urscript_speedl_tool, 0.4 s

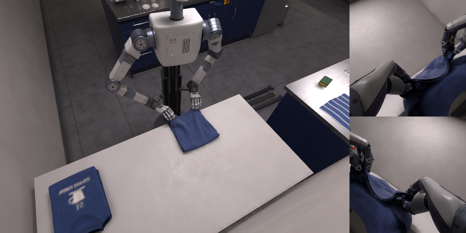R -15 1132 809, 64 56 -53, 43 -83 -36, 4, tips 16 38 124, 21 58 126, 4 57 125, -12 51 122, -27 53 109. L 145 1133 893, 6 57 -82, -4 82 57, 0, tips 14 -39 125, 20 -53 126, 3 -51 126, -12 -47 121, -28 -49 110. Base. Camera 1183, 0 81 59, 100 0 0

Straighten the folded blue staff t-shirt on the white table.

speedl(in_tool([-0.010, -0.011, -0.008, 0.00, -0.02, 0.01]), a=5) # right
rq_move(255) # right
set_thumb([0.000, 0.000, 0.000]) # right
set_index([0.000, 0.000, 0.000]) # right
set_middle([0.000, 0.000, 0.000]) # right
set_ring([0.000, 0.000, 0.000]) # right
set_little([0.000, 0.000, 0.000]) # right
speedl(in_tool([-0.013, 0.010, -0.008, 0.02, -0.02, -0.02]), a=5) # left
rq_move(255) # left
set_thumb([0.000, 0.000, 0.000]) # left
set_index([0.000, 0.000, 0.000]) # left
set_middle([0.000, 0.000, 0.000]) # left
set_ring([0.000, 0.000, 0.000]) # left
set_little([0.000, 0.000, 0.000]) # left
set_base([0.000, 0.000, 0.000])
